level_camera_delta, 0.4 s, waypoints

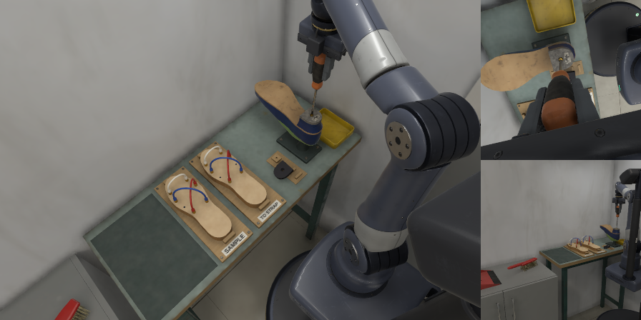R 152 552 616, 1 100 1, 72 0 -69, 29. Base. Camera 884, -6 83 55, 100 7 0

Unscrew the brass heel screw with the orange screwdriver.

R500504500500500500471
